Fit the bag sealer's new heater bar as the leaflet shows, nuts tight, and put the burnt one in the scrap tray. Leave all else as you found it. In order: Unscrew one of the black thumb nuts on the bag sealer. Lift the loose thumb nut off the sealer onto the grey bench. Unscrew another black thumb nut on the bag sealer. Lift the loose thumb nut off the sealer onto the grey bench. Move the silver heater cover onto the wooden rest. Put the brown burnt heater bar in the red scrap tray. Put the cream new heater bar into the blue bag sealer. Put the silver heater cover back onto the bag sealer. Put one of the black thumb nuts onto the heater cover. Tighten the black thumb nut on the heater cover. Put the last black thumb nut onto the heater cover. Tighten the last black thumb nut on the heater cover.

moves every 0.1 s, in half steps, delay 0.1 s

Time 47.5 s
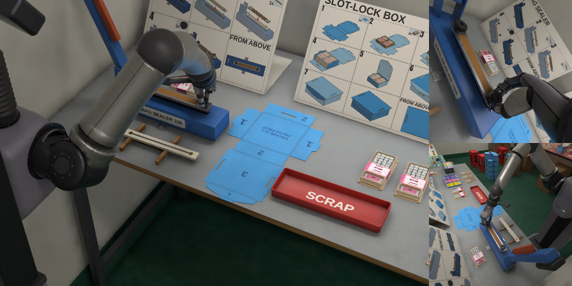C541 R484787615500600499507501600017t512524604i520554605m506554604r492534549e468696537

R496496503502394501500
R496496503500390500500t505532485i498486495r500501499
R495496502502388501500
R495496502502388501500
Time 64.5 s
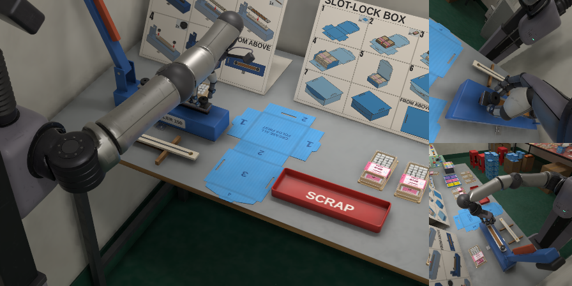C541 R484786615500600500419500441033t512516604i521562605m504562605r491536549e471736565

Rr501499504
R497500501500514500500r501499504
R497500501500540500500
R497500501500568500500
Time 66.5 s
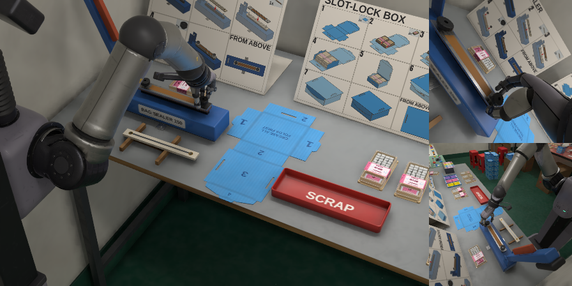C541 R483787615499600499540501592035t512515604i520563605m505563605r492534555e456690545

R499500502501550498500
R497500501
hold
hold
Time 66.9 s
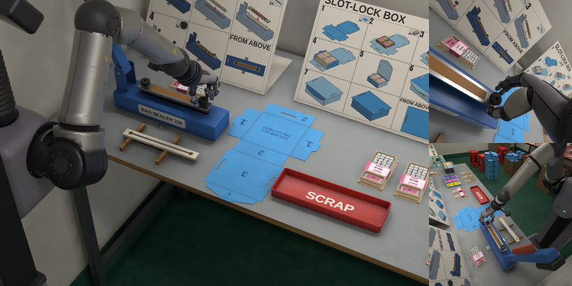C541 R484786615500600500569500572035t512515604i520563605m505563605r492534555e437690556

hold
hold
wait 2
R498502499
hold
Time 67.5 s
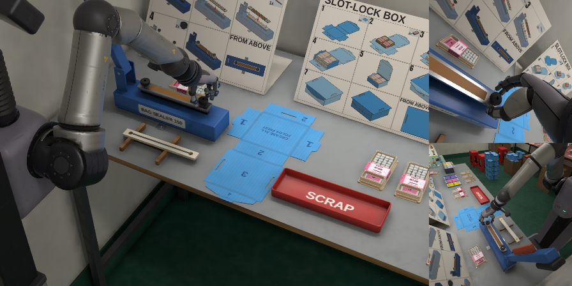C541 R484786615500600500569500572035t512515604i520563605m505563605r492534555e436690556

hold
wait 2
Rt500507500i500493500m500492500
R497498501t500512500i500489500m500488500
Rt500511500i500489500
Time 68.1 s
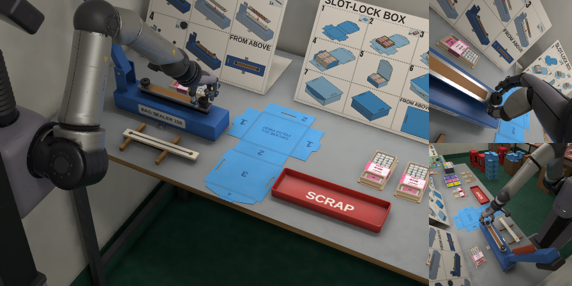C541 R484787615500600500569500572033t513516604i520562605m505562606r492534555e436690556

Rt501508498i499497499m500496498
Rt502519493i498494497m500492495r500500498
Rt504530486i498488495m500486492
Rt504531486i498486495m500485493r500500497
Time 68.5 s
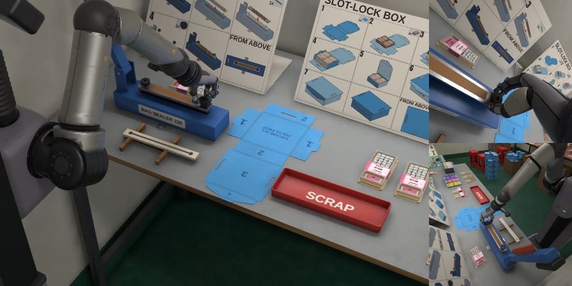C541 R484787615500600500569500572019t513523604i520555605m505555605r492534555e436691556

Rt503531486i498484495m500484493
R497496501500490500500r500500498
R497496501500470500500r500500498
R497496501500448500500t504531485r500500498
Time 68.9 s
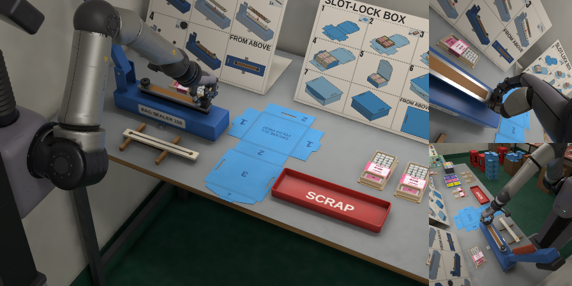C541 R484787615500600500569500573017t513524604i520554605m506555605r492534552e437690556

R497496501500432500500
R497498501500420500500m498483492r500500498
R495498502500412500500
R494496504502406501500
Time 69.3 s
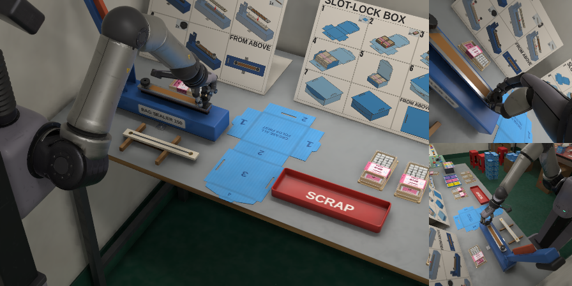C541 R484787615500600499541501591017t512525604i520554605m506555605r492534550e455690546

R496496505502402501500r500501498
R497496505502398501500
R498494504500394500500t507533484i498488495m500485493
R498494504500390500500
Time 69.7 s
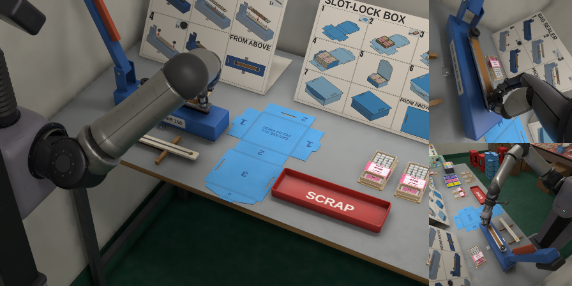C541 R484787615500600499487501599017t511523604i520552605m504554604r492535547e483708528

R496494503502388501500m500487494r499501500
R496494503501386503500
R494494504501386503500
R492492503501388503500t500532485i498485494
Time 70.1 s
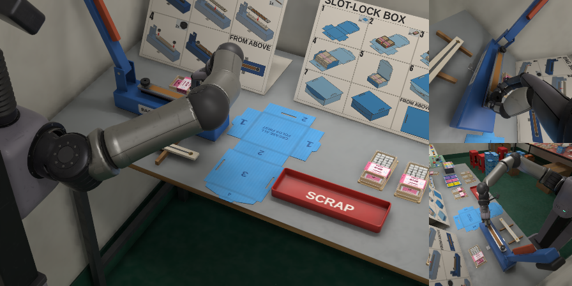C541 R484787615501600499431501573017t516524604i520554605m504553605r491536547e490725530

R492492503501390503500
R492492503501394503500
R493492501499398502500
R491492500499402502500
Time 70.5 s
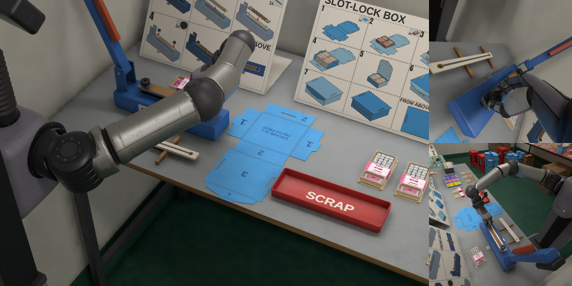C541 R485787615501600500402500518017t515525604i521555605m504554605r491536547e486731545

R491492500498408499500t500530486i496483494m500485493
R493492501498414499500
R494492499498422499500
R494492499500438500500
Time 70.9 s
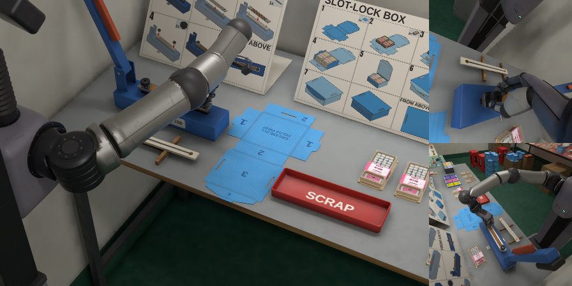C541 R485787615500600500406500466017t514526604i520555605m504555605r491536547e477735559

R494492499500462500500
R494492499500482500500
hold
hold
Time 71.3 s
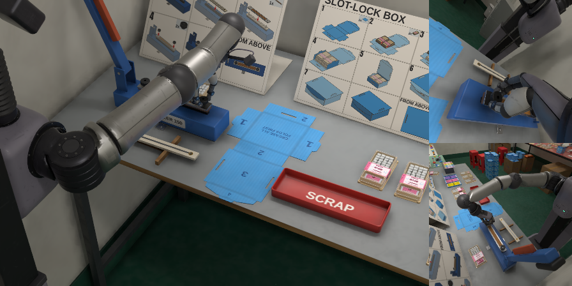C541 R485786615499600500419500441017t513525604i520555605m505555605r491536547e471737565

hold
Rt500518494i499491497m500491496
Rt500502500i500499500m500499500
Rt500499500i500501500m500501500
R496494500t500498500i500503500m500503500
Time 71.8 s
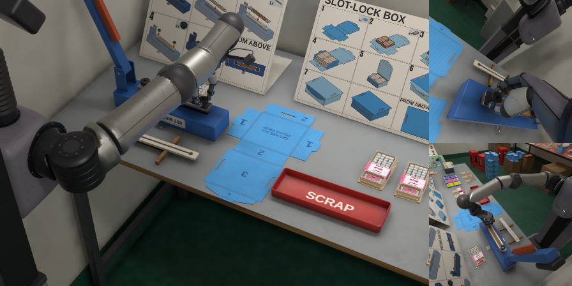C541 R484786615499600500419500441020t513523605i521556605m505555606r491536547e471737565

Rt500498499i500504500m500504500
Rt500493499i500507500m500507500r500499502
Rt499492500r500499504
Rt499495500i499503500r500499504
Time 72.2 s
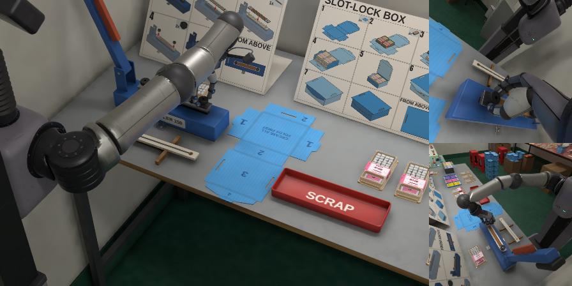C541 R484786615499600500419500441030t513518604i521561605m505561606r491535548e471737565

Rm501501500r500499505
Rr500499504
R498498499498512499500r501499503
R498498499498536499500
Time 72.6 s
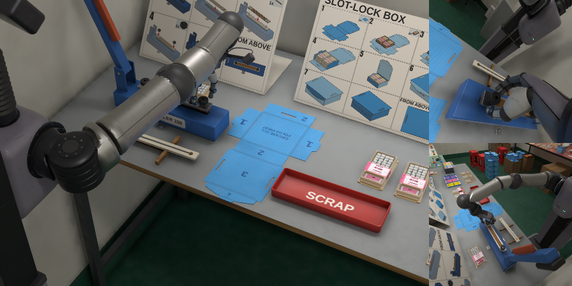C541 R484786615500600500419500441035t512515604i520563605m505563606r491534554e471737566

R498498499500564500500r500500501
R496498500501586498500
R496498500502602501500
R496498500500614500500e568470395
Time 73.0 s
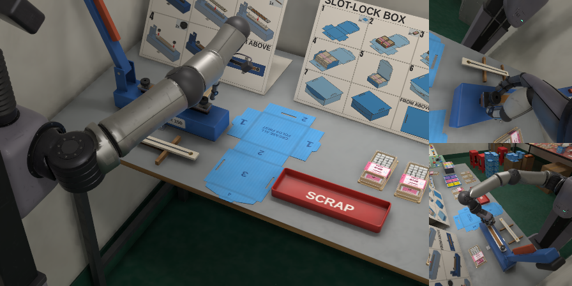C541 R484786615501600500404501473035t512515604i520563605m506563606r491534555e477735560

R496498500502622501500
R496498500502628501500
R496498500502632501500
R496498498502636501500
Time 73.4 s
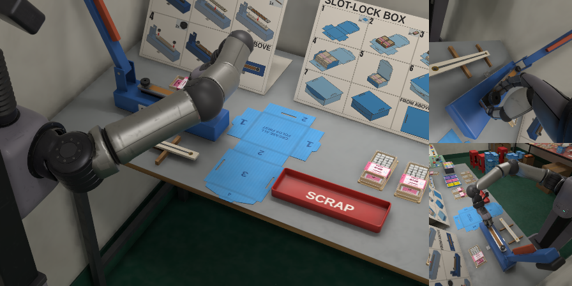C541 R484786616501600499409501541035t512515604i520563605m506563606r491534555e487729542

R496498498502636501500
R494498499502636501500
R493500501502632501500
R496500500502628501500
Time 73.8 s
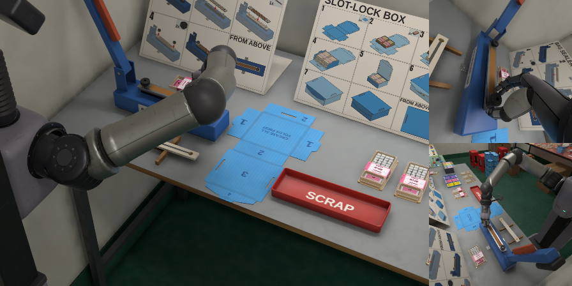C541 R484787616501600498464502593035t512515604i520563605m506563606r491534555e488718527

R499498497503622499500
R504496495503616499500
R506492496504610497500
R507492499504600497500
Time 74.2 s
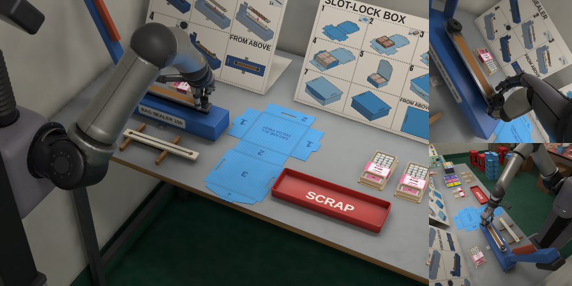C541 R483787615499600499531501595035t512515604i520563605m506563606r491534555e466694539

R504494500502582496500
R499498502501552498500
hold
hold
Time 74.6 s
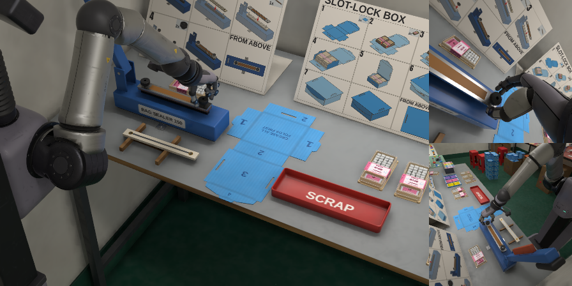C541 R484786615500600500568500573035t512515604i520563605m506563606r491534555e438690555

hold
R498500499
Rt500502501i500498500m500497500
Rt500510501i500489500m500488500
Rt500512500i500488500
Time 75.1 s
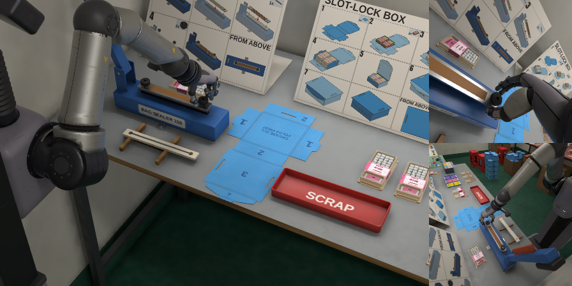C541 R484786615500600500569500572035t512515604i520563605m506562606r491534555e436690556

Rt500510500i500495500m500494500
Rt500503499i500498499m500496498
Rt502517494i499492497m499490495r500500499
Rt503528488i498485495m499484492r500500497
Rt504534484i497483494m499482491
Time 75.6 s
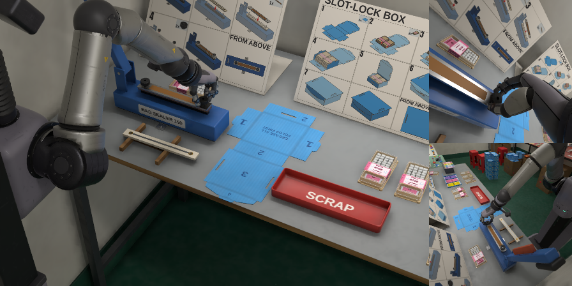C541 R484786615500600500569500572020t512522605i520555605m506555606r491534555e436690556

hold
Rm498481491r500500498
Rr500500498
R500498500500484500500t503529487i498485495m500483492r500500498
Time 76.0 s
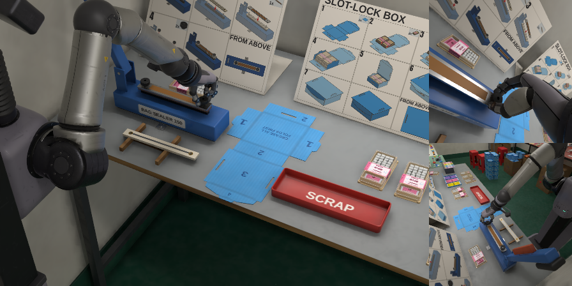C541 R484787615500600500569500572017t513524604i519553605m505554605r491534552e436690556

R501498498500462500500t502531485i499484494m504483492r500500498
R501498498500440500500t500530486m503484492r500501498
R497498501499426502500t497523491i499489496m499487494r500501498
R495498502499416502500t497524490m499486494r500501498e675540389
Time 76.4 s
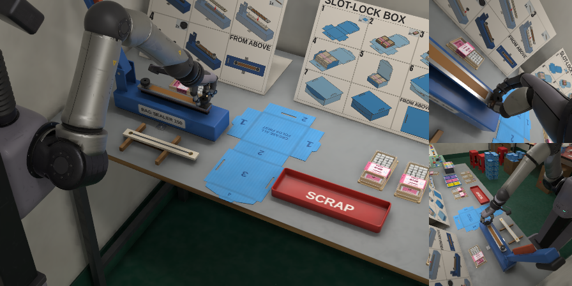C541 R484787615500600500556500583017t516524604i521553605m506554605r491534549e445689551

R495498502499410502500t498527489i497488496m501485493
R496498503502404501500t500523491i498491497m501486494r500501499
R499496502503400499500t503527490i498490497m500484493
R502496501503396499500t505531487i498490496m499483492r500501499
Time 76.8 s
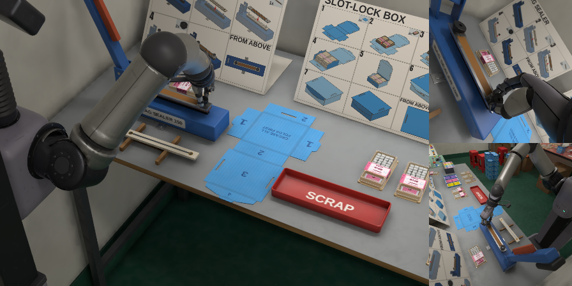C541 R483787615500600499509501600017t510523604i520551604m505554606r491535547e474699533

R502494501502394501500t506535484i498489495m499482491
R501494503502390501500t505534484m499483492
R499496502501388503500m500484492
R498494504501388503500t502534484i498487495
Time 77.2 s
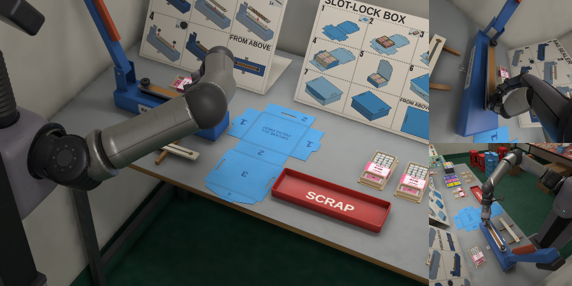C541 R484786615501600499452502587017t513523604i519552604m504553605r491536547e490722526

R496494503501388503500
R496494505501390503500t499532485i498485494m500483491
R494494504501392503500
R494494504499396502500
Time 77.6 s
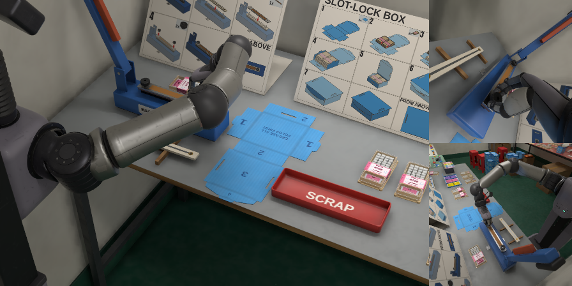C541 R484786615501600500406501534017t515524604i521553605m508555606r491536546e487731542

R492494503499398502500
R492494503500404500500
R492492503500410500500
R492492503500418500500
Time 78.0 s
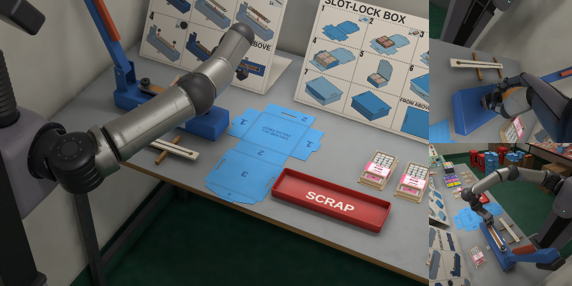C541 R484786615500600500401500485017t511524604i521552605m510556606r491536546e481734553

R492492503500426500500t505531486m495479491
R492492503500448500500
R492492503498470499500
Rt507530486i497488495m494480490
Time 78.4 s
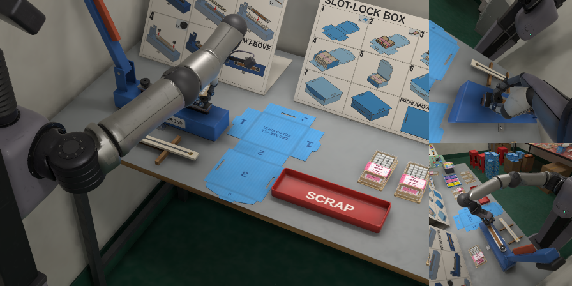C541 R485786615499600500416500445017t510524604i521552604m511556606r491536546e473737563

Rt507529487i497488496
hold
Rt507528488i497489496
Rt504518494i498493498m496487495
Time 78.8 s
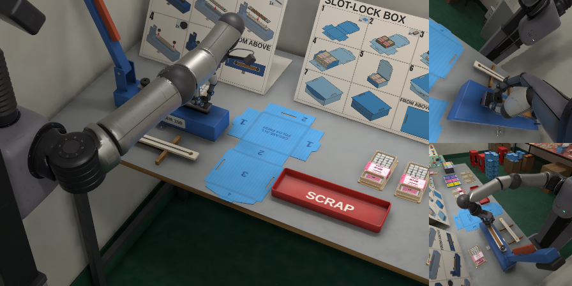C541 R485786615499600499419499441017t511524604i521552605m510556606r491536546e472737565

Rt500503499i500499499m499498499
Rt498499500i500501500m501501500
Rt498498500i500502500m502503500
Rt499498500i500503500m502503500
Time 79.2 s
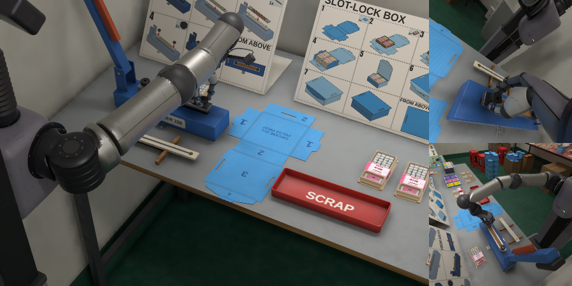C541 R484786615500600499419499441020t512522604i522553605m509557606r491536546e471737565

Rt500495499i499506499m500506499r500499501
Rt501493500i500509500m497506500r500499504
Rt501495500i499506500r500497505
Ri499503501m496501500r500498506
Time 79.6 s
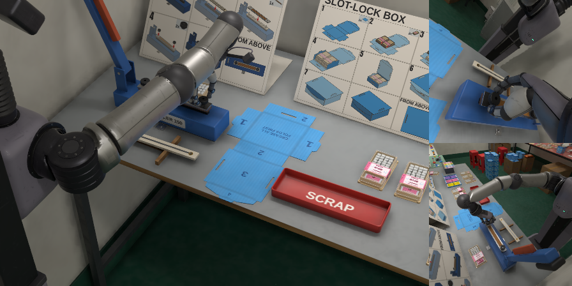C541 R484785615500600500419499441031t511517604i522560605m510562605r491535548e471737565

Rt501500500r500499505
R496500498501510498500t501501500
R497500501501534498500i499500500m499500500
R497498501503562499500r500500501
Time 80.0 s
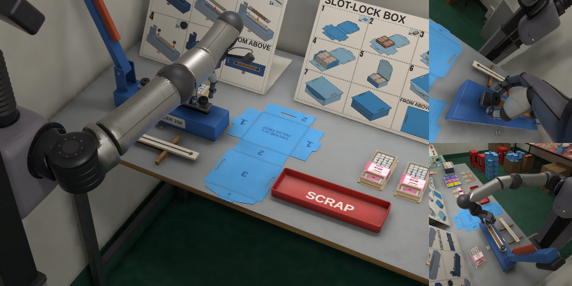C541 R484786615500600499419500442036t512515604i521563606m506563606r491533554e471737565

R498498499500586500500e561484429
R496498498502600501500
R496498500502612501500
R496496500502620501500
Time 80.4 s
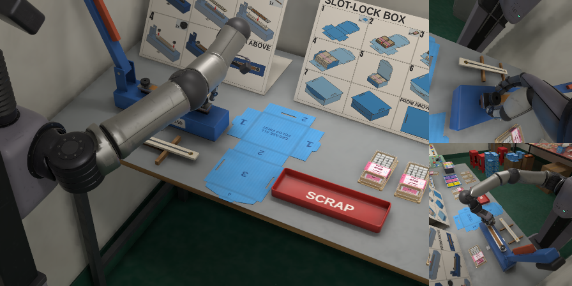C541 R484786615501600500402501479035t513516604i520563606m506564606r491533555e480734555

R496498500502628501500
R496498500502632501500
R497500501502636501500
R496498500502636501500e508448409
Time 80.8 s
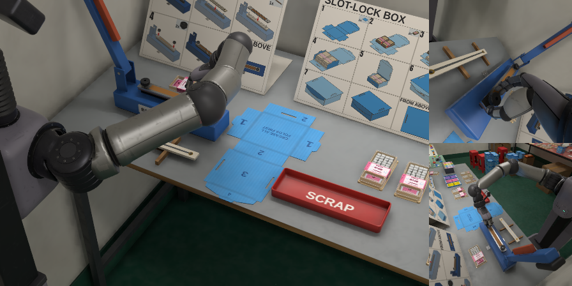C541 R484786615501600499412501548035t513516604i520563606m506564606r491533555e489729537

R496498500502634501500
R494498499504628502500
R496498500504618502500
R498498499504610502500
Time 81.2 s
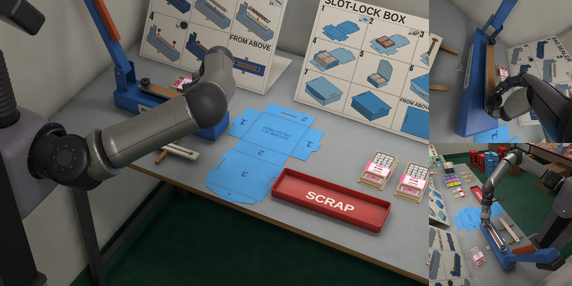C541 R484787616501600499470502595035t513516604i520563606m506564606r491533555e488717525

R501496498502604501500
R506496496500602500500
R508494497501598498500
R507494499501592498500
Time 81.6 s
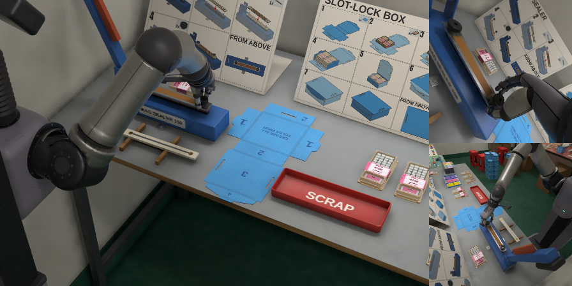C541 R483787615499600499530501595035t513516604i520563606m506564606r491533555e464693540

R502496501504572497500
hold
R497500501501518498500
R498500499
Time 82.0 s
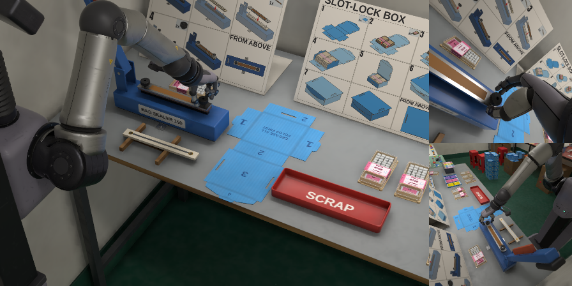C541 R484786615500600501569499573035t513516604i520563606m506564606r491533555e438690555

hold
hold
Rt500504500i500494500m500494500
Rt500511500i500488500m500487500
